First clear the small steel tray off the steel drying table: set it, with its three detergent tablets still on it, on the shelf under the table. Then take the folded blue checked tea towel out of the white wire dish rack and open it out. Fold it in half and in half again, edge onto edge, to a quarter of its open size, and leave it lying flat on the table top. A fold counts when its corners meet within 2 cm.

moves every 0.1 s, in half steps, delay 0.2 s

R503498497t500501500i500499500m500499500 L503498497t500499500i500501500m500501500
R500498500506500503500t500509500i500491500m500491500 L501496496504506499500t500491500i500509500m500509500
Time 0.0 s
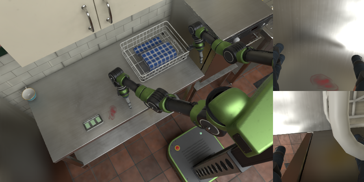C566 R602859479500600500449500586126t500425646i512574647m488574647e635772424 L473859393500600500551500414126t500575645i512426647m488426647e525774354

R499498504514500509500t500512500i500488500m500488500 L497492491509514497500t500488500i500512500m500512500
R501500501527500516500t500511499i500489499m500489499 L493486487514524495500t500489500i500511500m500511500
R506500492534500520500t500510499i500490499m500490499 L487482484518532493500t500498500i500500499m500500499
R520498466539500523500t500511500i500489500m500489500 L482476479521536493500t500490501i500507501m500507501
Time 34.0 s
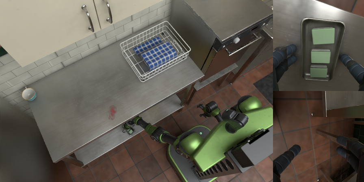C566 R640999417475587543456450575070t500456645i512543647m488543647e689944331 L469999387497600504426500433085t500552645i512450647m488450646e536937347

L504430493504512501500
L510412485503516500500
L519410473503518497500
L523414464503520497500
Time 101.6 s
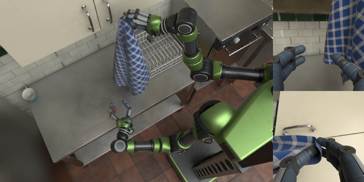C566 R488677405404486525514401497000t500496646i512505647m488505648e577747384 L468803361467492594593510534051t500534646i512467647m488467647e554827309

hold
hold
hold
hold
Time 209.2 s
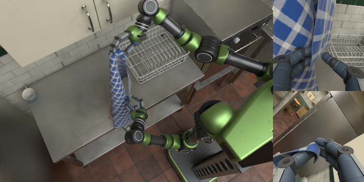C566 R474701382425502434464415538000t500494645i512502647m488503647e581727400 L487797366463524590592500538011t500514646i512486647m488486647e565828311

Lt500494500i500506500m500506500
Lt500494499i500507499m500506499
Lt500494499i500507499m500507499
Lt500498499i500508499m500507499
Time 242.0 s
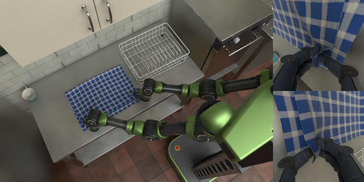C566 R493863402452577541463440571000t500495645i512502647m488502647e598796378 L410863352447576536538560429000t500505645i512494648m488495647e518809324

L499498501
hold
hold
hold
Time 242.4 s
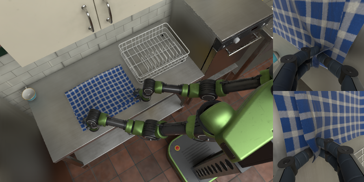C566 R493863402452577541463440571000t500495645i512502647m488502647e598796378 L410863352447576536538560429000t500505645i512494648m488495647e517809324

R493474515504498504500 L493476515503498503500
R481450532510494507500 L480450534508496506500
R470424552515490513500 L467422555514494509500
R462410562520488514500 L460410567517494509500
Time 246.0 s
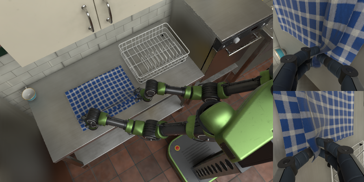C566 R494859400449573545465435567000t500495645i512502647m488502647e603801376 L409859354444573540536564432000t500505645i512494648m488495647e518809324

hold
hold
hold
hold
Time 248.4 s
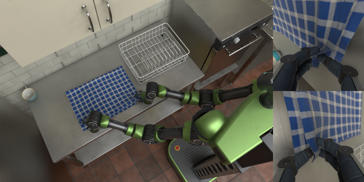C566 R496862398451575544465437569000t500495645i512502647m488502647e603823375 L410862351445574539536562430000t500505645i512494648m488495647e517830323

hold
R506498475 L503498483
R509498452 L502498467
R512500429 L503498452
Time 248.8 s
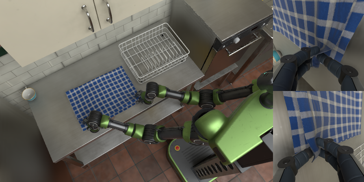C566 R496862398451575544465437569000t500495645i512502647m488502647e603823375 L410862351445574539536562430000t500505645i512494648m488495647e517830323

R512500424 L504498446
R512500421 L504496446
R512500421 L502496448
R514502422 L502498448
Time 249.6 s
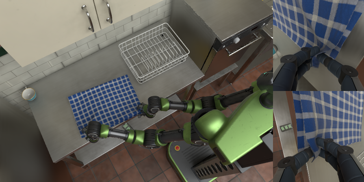C566 R499862374450575543465437569000t500495645i512502647m488502647e606826365 L410862335446574539535562430000t500505645i512494648m488495647e518832317

R516508439 L506498463500508500500
R516510439499494501500 L506496463499510501500
R516510439499494501500 L506496463499510501500
R515510444500494500500 L506496463500508500500
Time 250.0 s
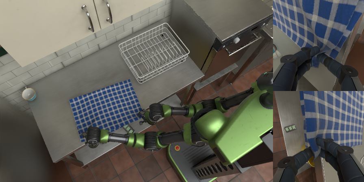C566 R501864363450575543463437568000t500495645i512502647m488502647e607828361 L411862328447575541533562429000t500505645i512494648m488495647e518832314

R513510448500494500500 L506498466500508500500
R510506465 L505498479
L503498489
hold
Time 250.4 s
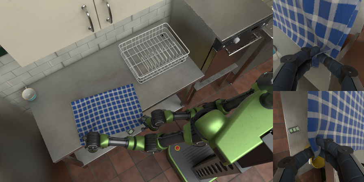C566 R503866354448575541461437567000t500495645i512502647m488502647e609829357 L412862322450574544529562427000t500505645i512494648m488495647e518833311

hold
hold
hold
R501500499
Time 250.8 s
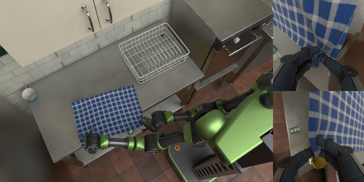C566 R504866352448575540461437567000t500495645i512502647m488502647e610829356 L412862322450575544528562427000t500505645i512494648m488495647e518833310

hold
hold
hold
hold
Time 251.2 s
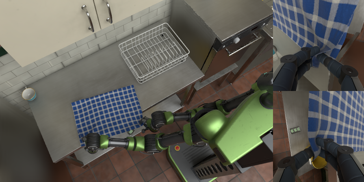C566 R503866352448575540461437567000t500495645i512502647m488502647e610829356 L412862321450575544528562427000t500505645i512494648m488495647e518833310

hold
Rt500517490i500485491m500486492
Rt500505496i500498496m500498497
Rt500490500i500512498m500512499
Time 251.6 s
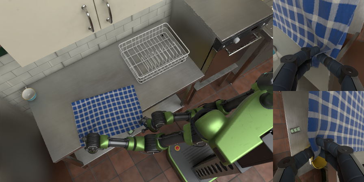C566 R503866352448575540461437567000t500495645i512502647m488502647e610829356 L412862322450575544528562427000t500505645i512494648m488495647e518833310

Rt500485502i500516500m500517501
Rt500483502i500517500m500517500
Rt500491502i500510501m500510501
Rt500497500i500504500m500503500
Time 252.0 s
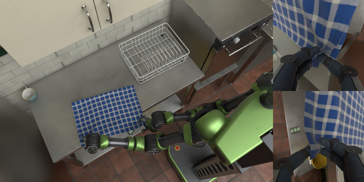C566 R503866352448575540461437567012t500485645i512513646m488514646e610829356 L412862321450575544528562427000t500505645i512494648m488495647e518833310

Rt500501500
Ri500499500
hold
hold
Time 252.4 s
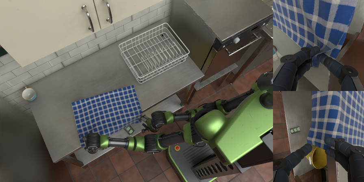C566 R503866352448575540461437567023t500479646i512520646m488520647e610829356 L412862321450575544528562427000t500505645i512494648m488495647e518833310

hold
R516504496503496511500t500494500i500505500m500505500
R530508493503492523500t500488500i500512500m500511500
R551520492502488528500m500511500
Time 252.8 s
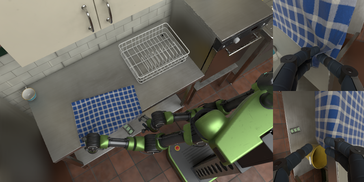C566 R503866352448575540461437567023t500480645i512519646m488520647e610829356 L412862321450575544528562427000t500505645i512494648m488495647e518833310

R559526495500488528500 L504496499
R551528501495488530500
R535524505491488531500
R521518507485490534500
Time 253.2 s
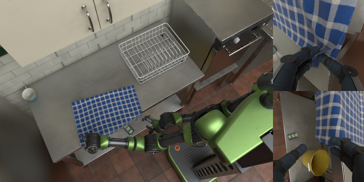C566 R511870351435566537467431564045t500468646i512530646m488531647e622838358 L412862321450575544528562427000t500505645i512494648m488495647e518833310

R517518506480492534500
R518518507474494534500
R520520509471494534500
R521522510468496534500
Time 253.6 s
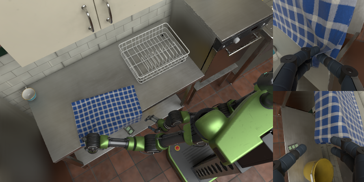C566 R514873352421555527476432569046t500468645i512531646m488531647e636845362 L412862321450575544528562427000t500505645i512494648m488495647e518833310

R520524512467498532500
R520524512464498529500
R520524512463500528500
R520524512464500526500
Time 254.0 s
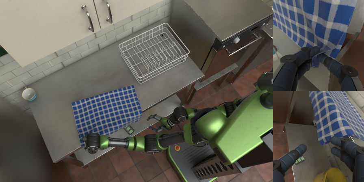C566 R517877353411543516487442580046t500468645i512531646m488531647e648848365 L412862321450575544528562427000t500505645i512494648m488495647e518833310

R518524510464502526500
R515522510466502525500
R514522511466502522500
R511520511467502521500
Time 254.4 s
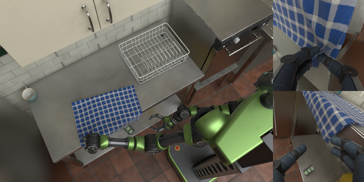C566 R519881355406532509494459591046t500468645i512531646m488531647e657850367 L412862321450575544528562427000t500505645i512494648m488495647e518833310

R510520513469500519500
R507528521473502518500
R501538530474502517500
R488540539477504514500
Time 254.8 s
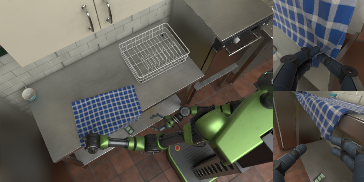C566 R521884357403522504499477597046t500468645i512531646m488531647e659850367 L412862321450575544528562427000t500505645i512494648m488495647e518833310

R474536545479504515500
R460524548481504518500
R451518547483504520500
R450508543486504522500e412484522
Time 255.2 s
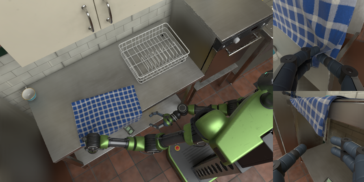C566 R518891364401514504502490599046t500468645i512531646m488531647e655850369 L412862321450575544528562427000t500505645i512494648m488495647e518833310

R454502539487504521500
R470500526493504515500
hold
R497498503
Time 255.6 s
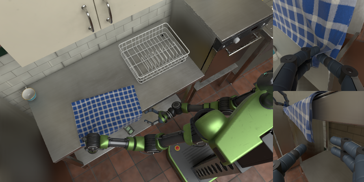C566 R509892371400502505505499600046t500468645i512531646m488531647e641847372 L412862321450575544528562427000t500505645i512494648m488495647e518833310

hold
hold
hold
hold
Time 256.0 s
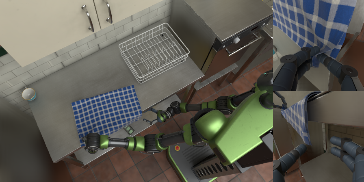C566 R508892372400500506506500600046t500468645i512531646m488531647e637846373 L412862321450575544528562427000t500505645i512494648m488495647e518833310

hold
R487494490
R469492480
R455488471
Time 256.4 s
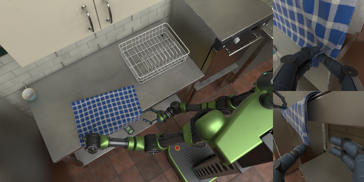C566 R508892372400500506506500600046t500468645i512531646m488531647e637846373 L412862321450575544528562427000t500505645i512494648m488495647e518833310

R451488470
R454490470
R458490474
R472492480
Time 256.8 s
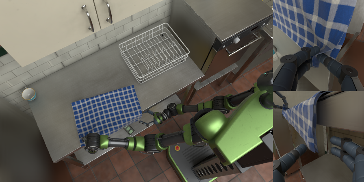C566 R501891368400500506506500600046t500468645i512531646m488531647e630843372 L412862321450575544528562427000t500505645i512494648m488495647e518833310

hold
hold
hold
hold
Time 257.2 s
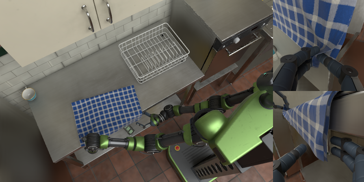C566 R496890365400500506506500600046t500468645i512531646m488531647e622839372 L412862321450575544528562427000t500505645i512494648m488495647e518833310

Rt500505500i500495500m500495500
hold
Rt500505500m500495500
Rt500505500i500496500m500495500
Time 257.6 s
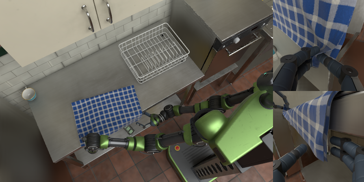C566 R496890365400500506506500600042t500470646i512529646m488529647e622839372 L412862321450575544528562427000t500505645i512494648m488495647e518833310

Rt500505500i500496500m500495500
Rt500505500i500496500m500495500
Rt500505500i500496500m500495500
Rt500505500i500496500m500495500
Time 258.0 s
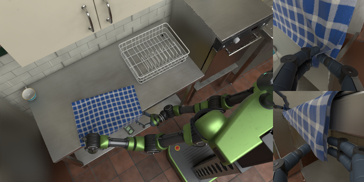C566 R496890365400500506506500600030t500476645i512524646m488523647e622839372 L412862321450575544528562427000t500505645i512494648m488495647e518833310

Rt500505500i500496500m500495500
Rt500505500i500496500m500495500
Rt500505500i500496500m500495500
Rt500505500i500496500m500495500
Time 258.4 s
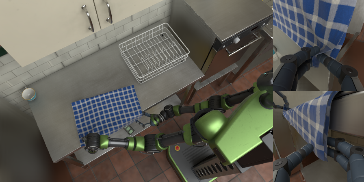C566 R496890365400500506506500600019t500482645i512519646m488517647e622839372 L412862321450575544528562427000t500505645i512494648m488495647e518833310

Rt500505500i500496500m500495500
Rt500505500i500496500m500495500
Rt500505500i500496500m500495500
Rt500505500i500496500m500495500
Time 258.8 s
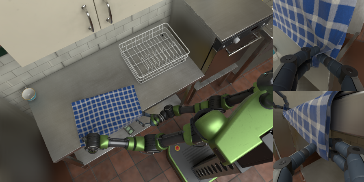C566 R496890365400500506506500600008t500488646i512515646m488512647e622839372 L412862321450575544528562427000t500505645i512494648m488495647e518833310

Rt500505500i500496500m500495500
Rt500505500i500496500m500495500
Rt500506499i500495500m500494499
Ri500495500m500493499
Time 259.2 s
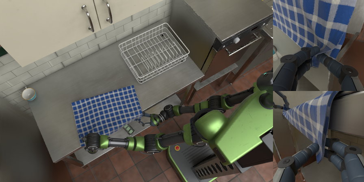C566 R496890365400500506506500600000t500493646i512510646m488508647e622839372 L412862321450575544528562427000t500505645i512494648m488495647e518833310

Rt500502499i500494500m500496499
Ri500493499
Ri500493499m500497498
Rt500508497i500495498m500493497
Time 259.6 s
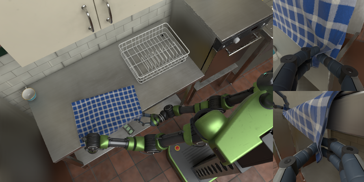C566 R496890365400500506506500600000t500493647i512508648m488507648e622839372 L412862321450575544528562427000t500505645i512494648m488495647e518833310

Rt500516492i500490494m500487494
Rt500523487i500484491m500482491
Rt500525486i500482491m500480490
Rt500524486i500482491
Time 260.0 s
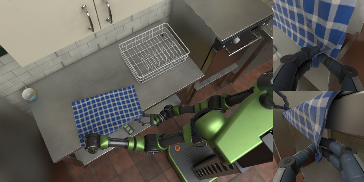C566 R496890365400500506506500600000t500493647i512506647m488506648e622839372 L412862321450575544528562427000t500505645i512494648m488495647e518833310

hold
hold
hold
hold
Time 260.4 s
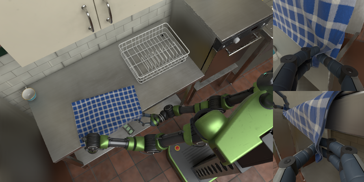C566 R496890365400500506506500600000t500494646i512506647m488505647e622839372 L412862321450575544528562427000t500505645i512494648m488495647e518833310

hold
Lt500479488m500518491
Lt500488493i500510494m500509494
Lt500505498i500496498m500495498
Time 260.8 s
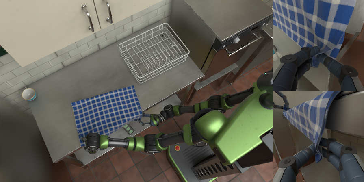C566 R496890365400500506506500600000t500494646i512506647m488505647e622839372 L412862321450575544528562427000t500505645i512494648m488495647e518833310

Lt500515500i500487499m500487499
Lt500517501i500486500m500485500
Lm500489501
Lt500505500i500495500
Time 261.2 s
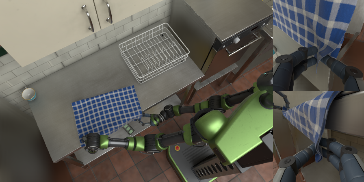C566 R496890365400500506506500600000t500494646i512506647m488505647e622839372 L412862321450575544528562427009t500513644i512487646m488487646e518833310

Lt500501500i500499500m500499500
hold
hold
R513492476501496496500 L510494493511490500500t500506500i500494500m500494500
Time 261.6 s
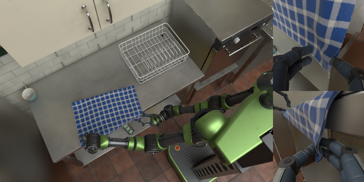C566 R496890365400500506506500600000t500494646i512506647m488505647e622839372 L412862321450575544528562427025t500521645i512480647m488480646e518833310

R525484451504490493500 L517492486521480499500t500510500i500490500m500490500
R536470431506488492500 L526488478528472498500
R535454430507488493500 L530484474531470495500
R526428444508490500500 L537480472533470493500
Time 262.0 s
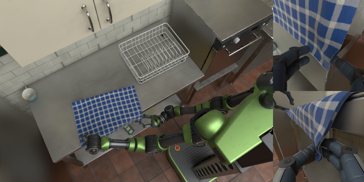C566 R498889360400503503503499600000t500494646i512506647m488505647e626841371 L413862320447572545533567433038t500528645i512473647m488474646e519834309

R512402461511490506500 L537474472533472493500
R502380476513492510500 L536470479533472493500
R496368484515492513500 L533468485534474495500
R492362494518494513500 L528468492537476495500
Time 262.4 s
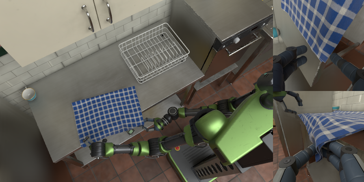C566 R501877351400503497497493600000t500494646i512506647m488505647e638846368 L418858316441565548546576454044t500531645i512470647m488470646e524837306

R487360501521494513500 L526468495538478496500
R481370510525494512500 L524462499538478496500
R479378515528492509500 L525456500540480498500
R474380522531492509500 L528452503540480498500
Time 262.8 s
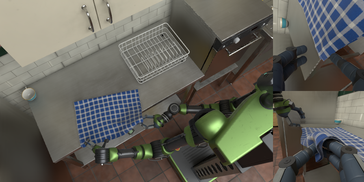C566 R499854350400497493494482598000t500494646i512506647m488505647e641847368 L422853314436556552553582478044t500531645i512470647m488470646e528839303

R471374531532494507500 L528450503541482499500
R468366534534494509500 L531450503542482498500
R467364535535492508500 L531448503544484496500
R467362535537490506500 L532448505544484496500
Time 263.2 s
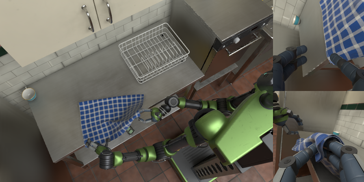C566 R494833353401494488491465593000t500494646i512506647m488505647e635845369 L427845315430544556555583504044t500531645i512470647m488470646e532841301

R467362535537488506500 L534448506544484496500
R467362538535488505500 L534450509544486496500
R470362538534486506500 L537450509542488495500
R471362539532484505500 L537452512544490493500
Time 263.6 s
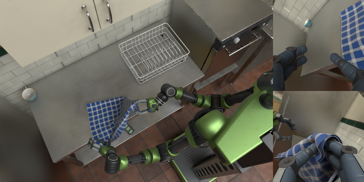C566 R488810359402493481487445583000t500494646i512506647m488505647e622839373 L431836316425532558556577530044t500531645i512470647m488470646e537843300

R473362538531482503500t500523487 L539452512544492491500
R475362538530480505500 L541450516544496491500
R477360539527478505500 L544452519543498489500
R480360542525476506500 L545452520544500488500
